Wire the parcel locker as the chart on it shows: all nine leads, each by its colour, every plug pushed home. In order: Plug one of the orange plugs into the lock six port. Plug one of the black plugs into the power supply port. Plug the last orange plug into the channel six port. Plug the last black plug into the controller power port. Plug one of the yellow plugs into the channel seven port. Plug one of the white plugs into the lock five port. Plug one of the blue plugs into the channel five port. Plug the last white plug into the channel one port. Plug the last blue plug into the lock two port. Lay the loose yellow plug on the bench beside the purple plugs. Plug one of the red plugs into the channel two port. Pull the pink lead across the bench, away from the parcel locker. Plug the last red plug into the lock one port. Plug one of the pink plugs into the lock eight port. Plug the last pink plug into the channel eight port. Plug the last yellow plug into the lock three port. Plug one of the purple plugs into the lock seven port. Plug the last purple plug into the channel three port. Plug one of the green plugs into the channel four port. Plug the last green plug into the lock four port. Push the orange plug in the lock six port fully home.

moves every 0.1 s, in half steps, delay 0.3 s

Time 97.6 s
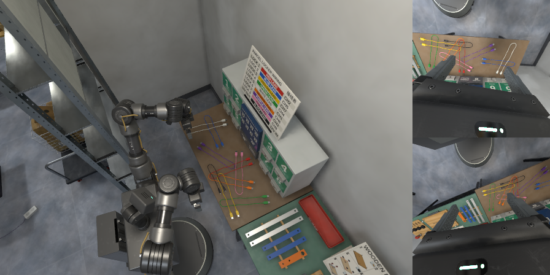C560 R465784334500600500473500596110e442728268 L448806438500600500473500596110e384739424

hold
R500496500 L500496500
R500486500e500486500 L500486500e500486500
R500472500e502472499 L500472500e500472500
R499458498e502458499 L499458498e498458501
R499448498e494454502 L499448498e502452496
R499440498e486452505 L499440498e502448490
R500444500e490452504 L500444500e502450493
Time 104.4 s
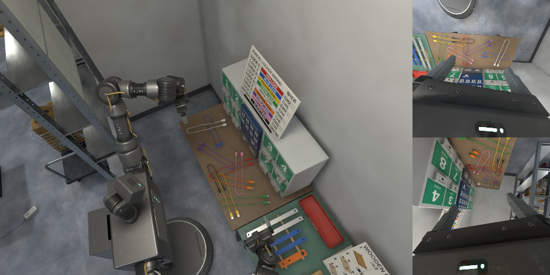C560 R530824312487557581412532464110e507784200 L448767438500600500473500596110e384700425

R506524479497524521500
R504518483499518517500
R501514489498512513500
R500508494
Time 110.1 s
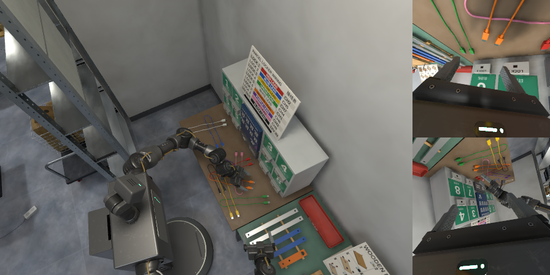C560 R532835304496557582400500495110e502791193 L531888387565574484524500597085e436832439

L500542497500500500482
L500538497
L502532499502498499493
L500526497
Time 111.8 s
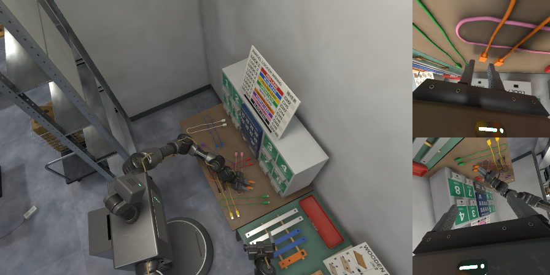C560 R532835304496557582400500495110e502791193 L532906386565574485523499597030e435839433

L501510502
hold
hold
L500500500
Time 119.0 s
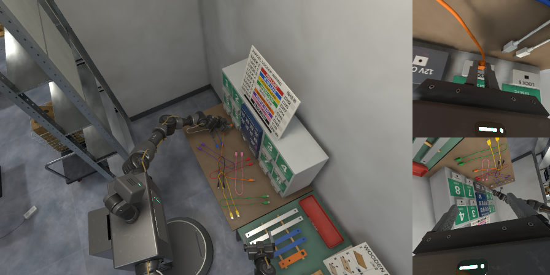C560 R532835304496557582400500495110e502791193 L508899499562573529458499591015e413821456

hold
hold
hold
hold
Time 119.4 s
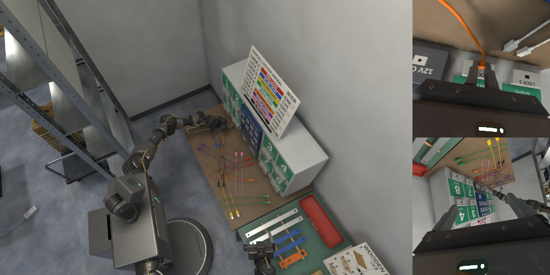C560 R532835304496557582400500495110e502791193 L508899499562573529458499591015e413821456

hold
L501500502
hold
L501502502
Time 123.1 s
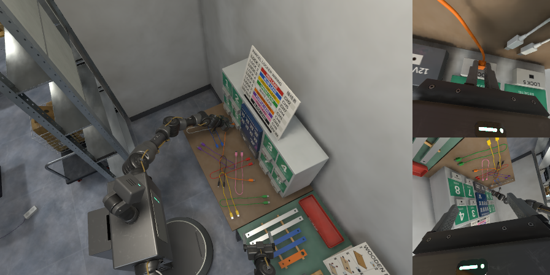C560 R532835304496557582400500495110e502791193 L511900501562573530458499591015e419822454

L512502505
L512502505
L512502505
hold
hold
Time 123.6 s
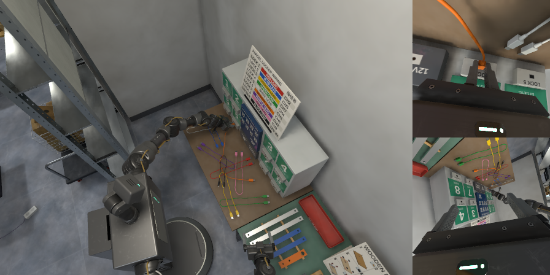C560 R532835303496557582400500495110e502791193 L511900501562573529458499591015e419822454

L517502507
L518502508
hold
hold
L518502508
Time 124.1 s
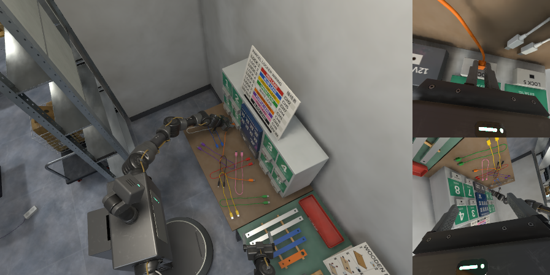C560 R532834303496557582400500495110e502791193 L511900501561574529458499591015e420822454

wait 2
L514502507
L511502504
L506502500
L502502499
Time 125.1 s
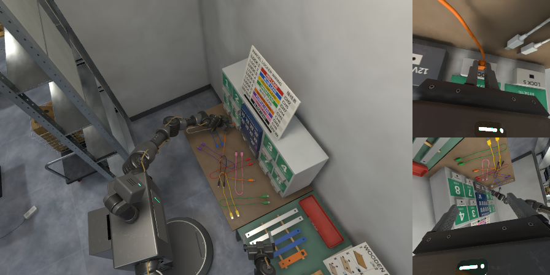C560 R532835304496557582400500495110e502791193 L511900501562573530458499591015e418822454

L492500494
R497498500
hold
hold
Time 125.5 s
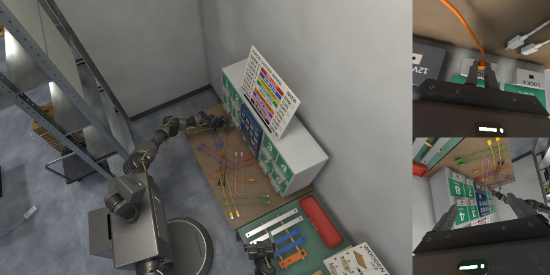C560 R533835304496557582400500495110e502791193 L511900501562572530457499590015e417822454

hold
R499498496 L493500495498502501515
L493500495498502501513
hold
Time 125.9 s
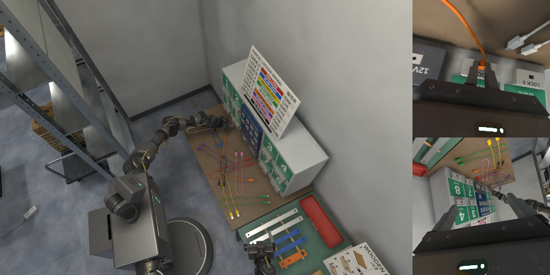C560 R533835304496557582400500495110e502791193 L511900501562572530457499591015e417822454

hold
R501502502
hold
hold
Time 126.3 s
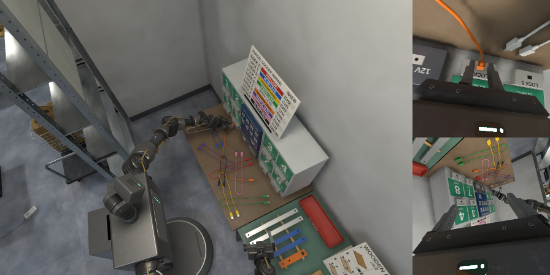C560 R532834304496557582400500495110e502791193 L510900500562573529458500591028e416822455

hold
hold
hold
hold
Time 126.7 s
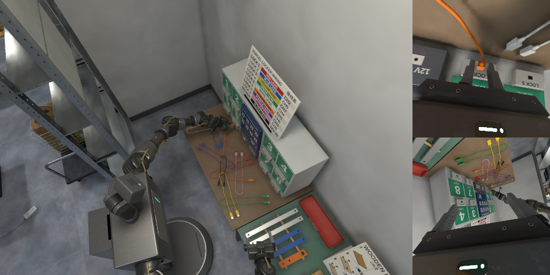C560 R533835304496557582400500495110e502791193 L510900500562573529458500591028e416822455

L496492498
L492484497
L485470495
L481462490
L474454480500504500500
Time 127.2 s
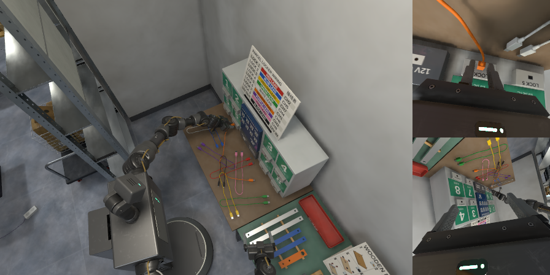C560 R533835304496557582400500495110e502791193 L510900500562573529458500591028e416822455

L472452468500510500500e447460528
L469454450500520500500
L469460434500530503503
L468468421500538503500
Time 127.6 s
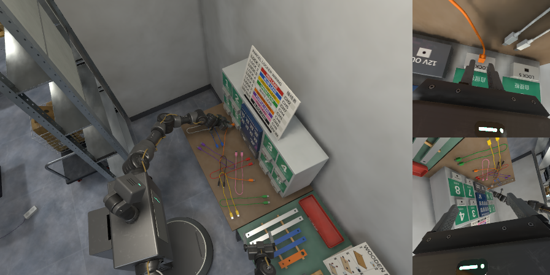C560 R533835304496557582400500495110e502791193 L507894499562573529458500591028e409818459

L469472419498540501497
L469474419498542501500
L470472420498542501500
L470472420498542501500
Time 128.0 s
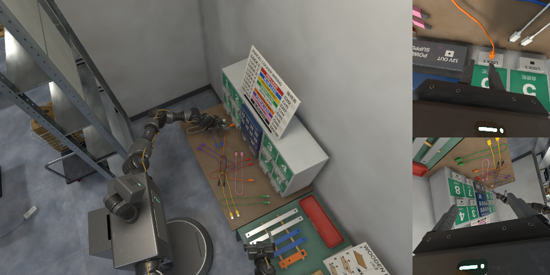C560 R533835304496557582400500495110e502791193 L502885489565573520472499596031e398810463

L471474419497542503500
L475480423498542501500
L482490428498542501500
L489502433498540501503
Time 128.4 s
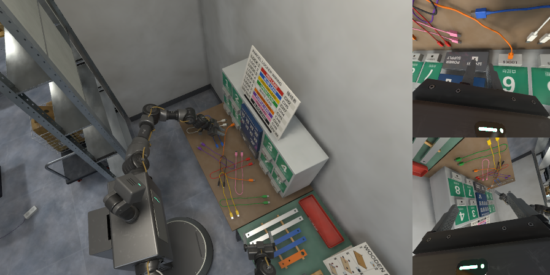C560 R533835304496557582400500495110e502791193 L495879472567574500502499600025e390804465

L497508436498540501500
L497512436500542500500
L496512440499542498495
L494510439499540498500
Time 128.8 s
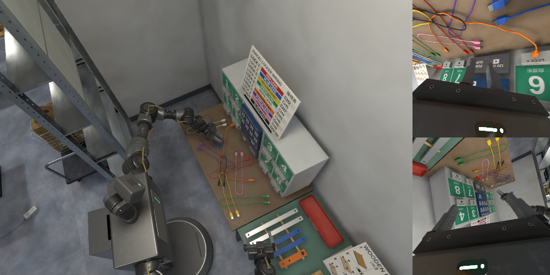C560 R532835304496557582400500495110e502791193 L491877459565574484525499597025e388801466

L494510439500540500500
L496510437500540500500
L496512437498540501500
L494512439498540501500
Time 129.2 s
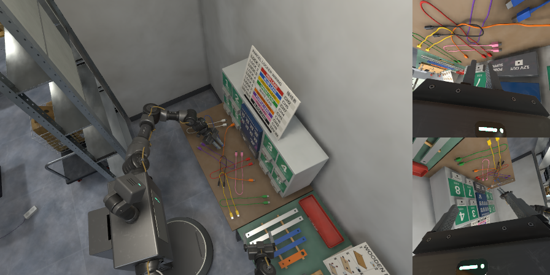C560 R533835304496557582400500495110e502791193 L490879446557574464553500585023e392804465

L494510439500540500500e544506493
L494510439500540500503
L493510437500540500500
L491510438501540502500
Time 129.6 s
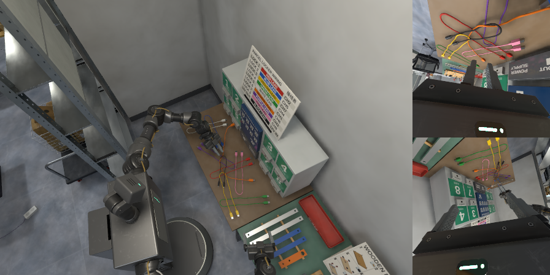C560 R533835304496557582400500495110e502791193 L489881434545574450574500568023e399807464

L491510438501540502500
L491508441500540500495
L491510441500542500500
L491512444500540500500
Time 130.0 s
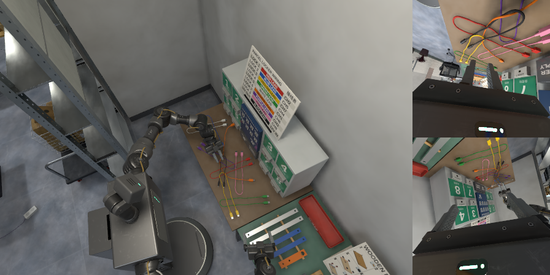C560 R533835304496557582400500495110e502791193 L488883423533574441587500549026e408808462

L493514443500540500500
L492522446500538500500
L493532450500534500500
L494546457501526502500
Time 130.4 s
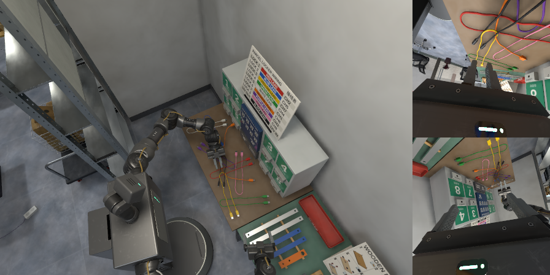C560 R533835304496557582400500495110e502791193 L486885412516574435597500523021e419810459

L495556467501520502500
L495558476500516500500
L494554481500514500500
L497540487500510500500
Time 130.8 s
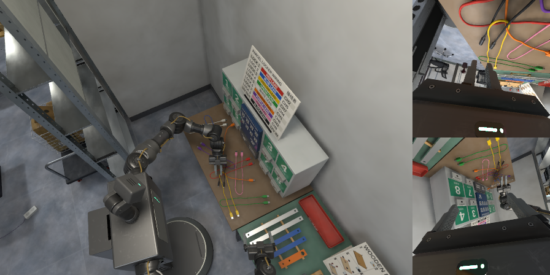C560 R533835304496557582400500495110e502791193 L485891401498574433600500497021e430813453

L498530489500508500500
L498520491
L498514494502504499500
hold
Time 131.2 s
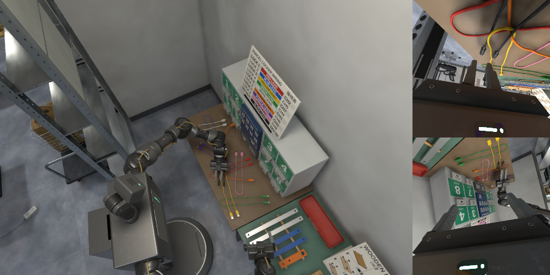C560 R533835304496557582400500495110e502791193 L484901397492574433599500488021e436818447

hold
L500500500
hold
hold
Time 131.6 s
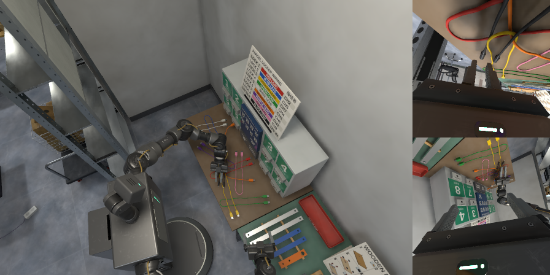C560 R533835304496557582400500495110e502791193 L484905395490574434599500485021e438820445

L499504498
L500510497
L499520496
L499526493498498501500
L498526494
L499520493
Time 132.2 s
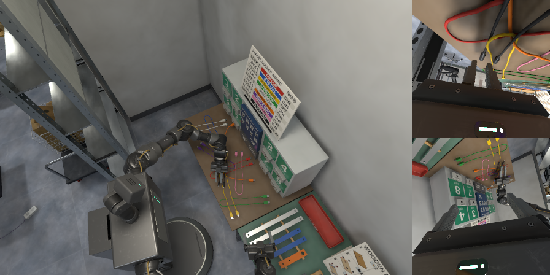C560 R533835304496557582400500495110e502791193 L484905395490574434599500485021e438820445

L499514496
L499510496
hold
hold
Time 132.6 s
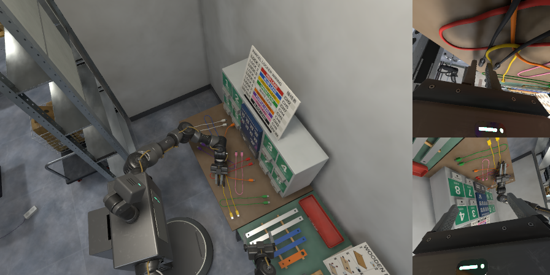C560 R533835304496557582400500495110e502791193 L484910394490574433599500486021e439823443

hold
L499506498501500502494
R500500500
L497506497
hold
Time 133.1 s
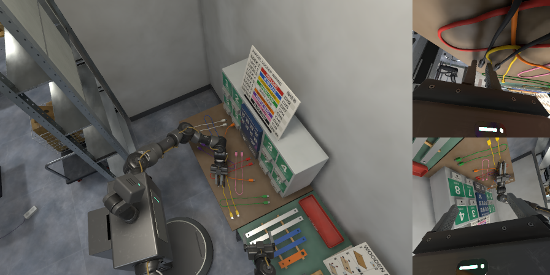C560 R532835304496557582400500495110e502791193 L484911394491574433599500486021e439823443

hold
L493506498
hold
hold
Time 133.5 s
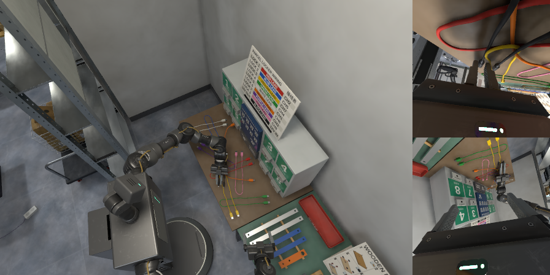C560 R532835304496557582400500495110e502791193 L484911394491574433599499486015e439823443

L493506498500502503485
hold
hold
hold
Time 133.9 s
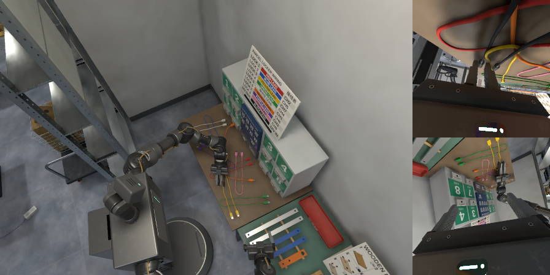C560 R532835304496557582400500495110e502791193 L484911394491574433599499486015e439823443

hold
hold
hold
hold
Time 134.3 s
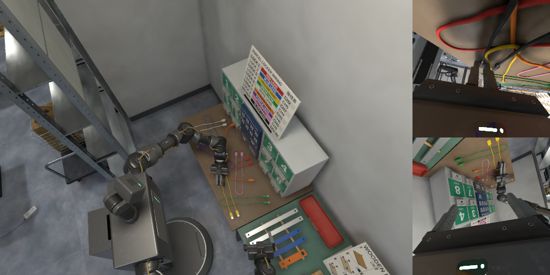C560 R533835304496557582400500495110e502791193 L484911393491574433599499486011e439823443

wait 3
L493498498
L492490499501500502500
L494474500
L500458500
L504442502500498500500
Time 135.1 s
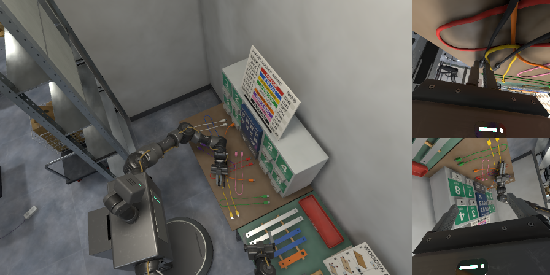C560 R533835304496557582400500495110e502791193 L484911393491574433599500486011e439823443

L505438506500492500500
L509444516500482500500
L511456525498472501500
L515466532498464501500
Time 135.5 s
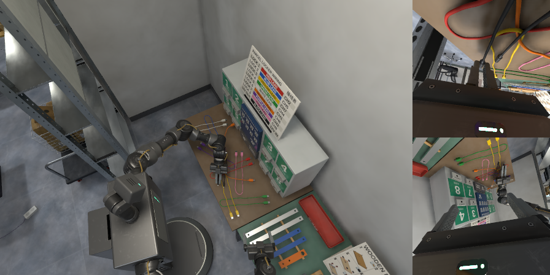C560 R532835304496557582400500495110e502791193 L483905393491574434599500486011e436820446

L516470537499462498500e445486535
L516474537499460498500
L514474538500460500500
L514474538500460500500
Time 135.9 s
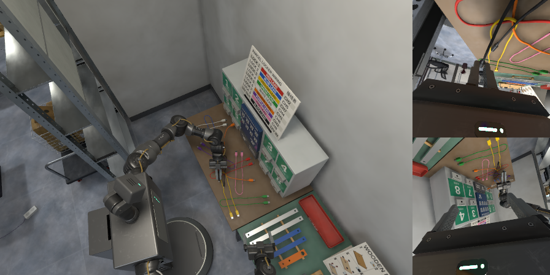C560 R533835304496557582400500495110e502791193 L485895397499574433600500499011e428817452

L514474538500460500500
L513474536500460500500
L513474536500460500500
L514474538499460498500
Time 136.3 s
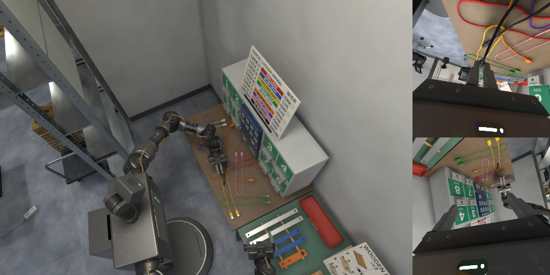C560 R533835304496557582400500495110e502791193 L488890404517574435597500526011e418814458

L517474538499460498500
L516474539500460500500
L516476539502460499500
L517482541502460499500
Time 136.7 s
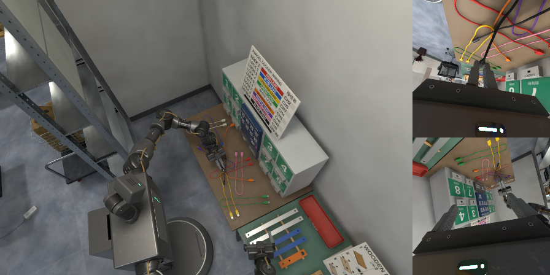C560 R532835304496557582400500495110e502791193 L491885411533574442587500550011e408812461

L517488544500460500500
L518498545500462500500
L521506548500460500500
L522510547500460500500
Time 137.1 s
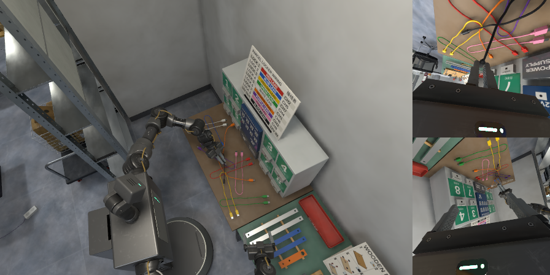C560 R533835304496557582400500495110e502791193 L494880420550574455567500574011e401810463

L522510547500460500500
L521510548500460500500
L522508550502460499500
L521508548502460499500
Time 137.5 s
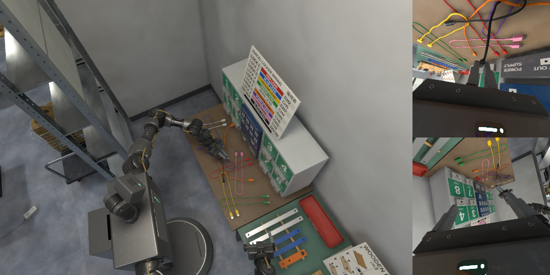C560 R532835304496557582400500495110e502791193 L498880429559574469546500589011e399811463

L520510547500460500500e509506498
L518512545500460500500
L520510547500460500500
L518510548501460502500
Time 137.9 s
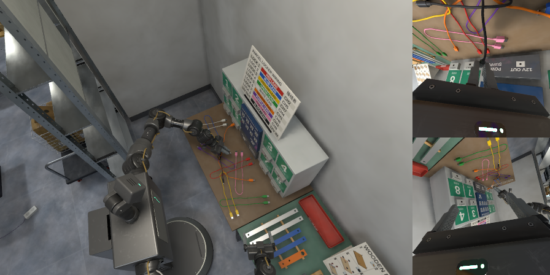C560 R532835304496557582400500495110e502791193 L503882438566574486521500598011e399813462

L519512549501460502500
L519514549502462499500
L521518545502466499500
L524524543502472499500
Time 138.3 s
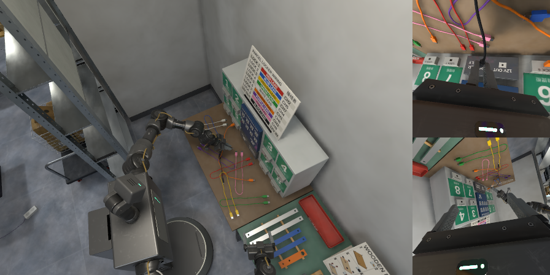C560 R532835304496557582400500495110e502791193 L506884447567574504494501600011e401815461

L530532537500478500500
L532536533500484500500
L531534529500488500500
L525528523502490499500
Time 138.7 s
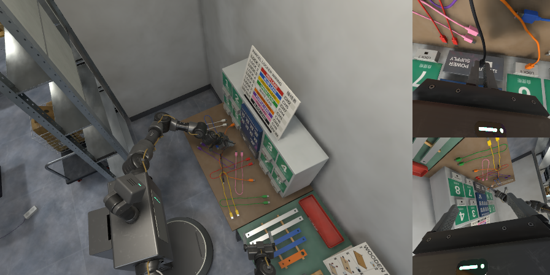C560 R532835304496557582400500495110e502791193 L510888456564574519472500596011e406819459

L519520518
L511514512500496500500
L507508508500498500500
L503504503500498500500
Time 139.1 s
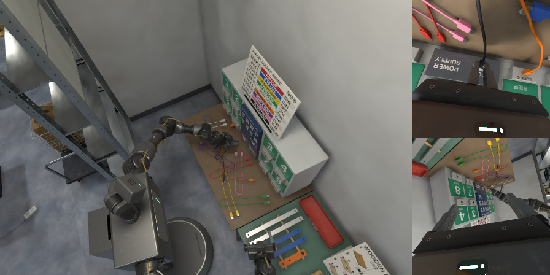C560 R533835304496557582400500495110e502791193 L516894462562574525463500593011e412824455

hold
hold
hold
hold
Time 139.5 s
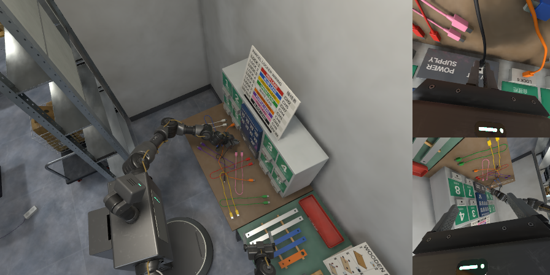C560 R533835304496557582400500495110e502791193 L518896464562574526461500592011e414825454

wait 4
L504500502
L507500505
L512502508502498499500
L515502511
L518502511503498497500
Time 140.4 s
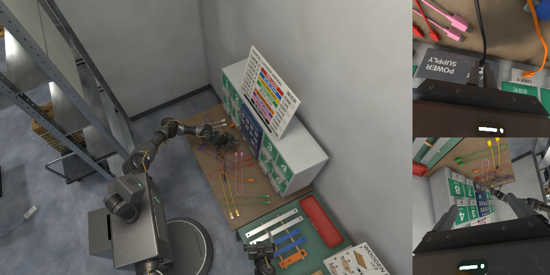C560 R532835304496557582400500495110e502791193 L518896464562574526461500592011e414825454

L519500513
L518500508
L515500508
L511500506
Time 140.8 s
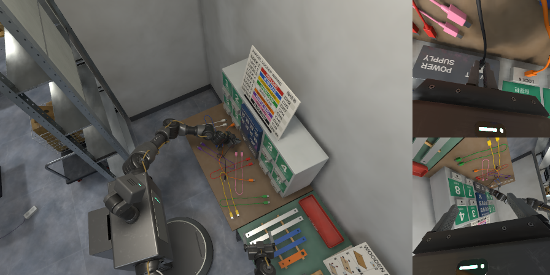C560 R533835304496557582400500495110e502791193 L521897466562573528460500591011e417826453

L507500505
hold
hold
hold
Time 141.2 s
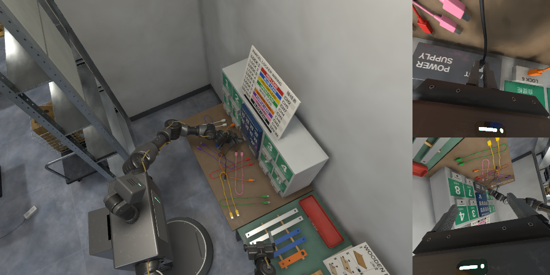C560 R533835304496557582400500495110e502791193 L524897467563573528460499591011e419826451

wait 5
L501500502
L503498503499500498500
hold
L505498503
L505500503
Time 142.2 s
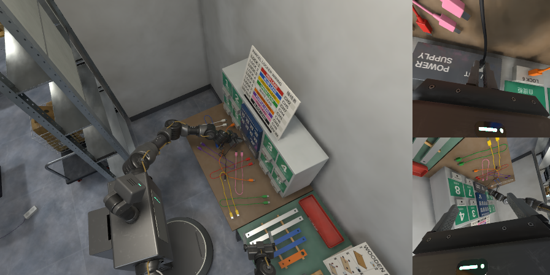C560 R532835304496557582400500495110e502791193 L524897468563573528460499591011e420827451

L508500503
L510500505
L511500506
L511500506
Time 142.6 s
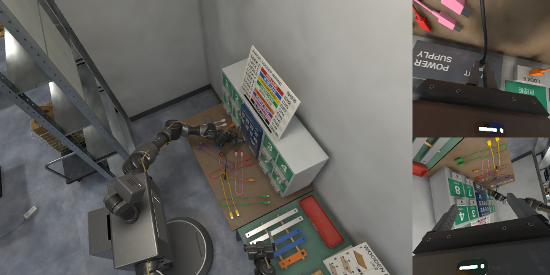C560 R532835304496557582400500495110e502791193 L525897468563573528460500591011e420827451

L511500506
hold
hold
hold
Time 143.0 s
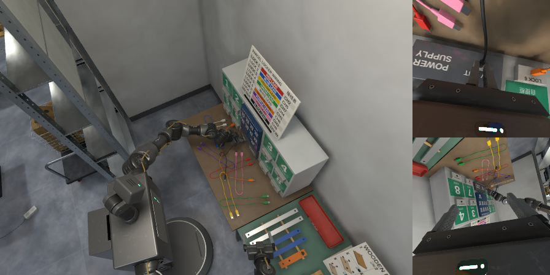C560 R532835303496557582400500495110e502791193 L526897469563573527460500592011e422827450

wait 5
L511500506
L515500508
L516500510
L518500508
L516500510
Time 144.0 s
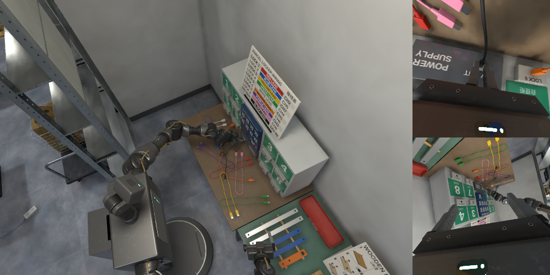C560 R532835303496557582400500495110e502791193 L526897469562573527460500592011e422827450

L518500508
hold
hold
hold
